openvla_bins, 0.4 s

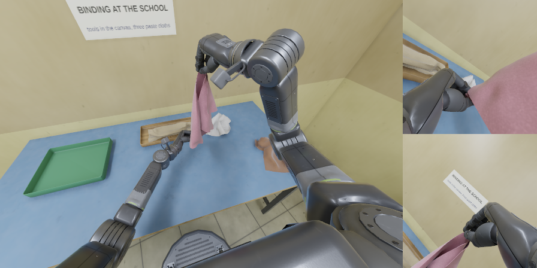R -1 -196 413, -34 9 94, -51 -85 -10, 0, tips 15 43 124, 21 51 126, 3 52 126, -13 47 122, -27 49 110. L -17 6 718, 96 -13 26, 27 70 -66, 0, tips 14 -40 126, 21 -52 126, 3 -51 126, -12 -47 121, -28 -49 109. Base. Camera 663, 0 -69 -73

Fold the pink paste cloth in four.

128 148 150 104 120 131 0 128 128 128 128 128 128 128 128 128 128 128 128 128 128 128 79 126 99 129 103 159 1 128 128 128 128 128 128 128 128 128 128 128 128 128 128 128 128 128 128
